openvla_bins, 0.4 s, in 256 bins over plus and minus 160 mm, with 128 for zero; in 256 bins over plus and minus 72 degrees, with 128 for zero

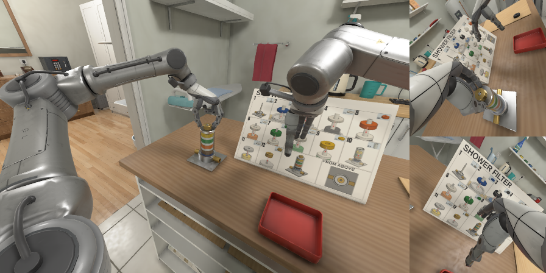R 252 16 472, 0 88 47, 58 -38 72, 104, tips 9 -10 133, 25 112 135, 7 113 135, -11 113 131. L 9 -48 593, 0 88 48, -100 2 -5, 38, tips 14 -24 134, 26 -78 136, 7 -78 135, -11 -43 71. Head 35 28. Camera 1281, 0 -88 -47

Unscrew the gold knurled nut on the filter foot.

128 128 128 128 128 128 255 128 128 128 128 128 128 128 128 128 128 128 128 129 128 128 128 198 165 93 128 128 128 128 128 128 128 128 128 128 128 128 128 128
